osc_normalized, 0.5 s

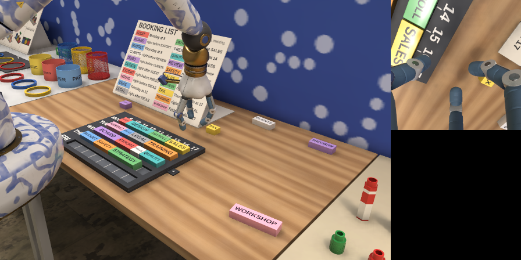R 592 -67 77, 10 13 -99, 99 1 11, 48, tips 0 -43 147, 23 14 146, -22 13 147. Base. Camera -108 -722 514, 66 61 -44, 68 -73 1

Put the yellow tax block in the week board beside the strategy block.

[0.554, -0.108, -0.068, 0.036, -0.006, 0.005, 0.33, 0.000, 0.000, 0.000, 0.000, 0.000, 0.000, 0.000, 0.000, 0.000, 0.000, 0.000, 0.000]
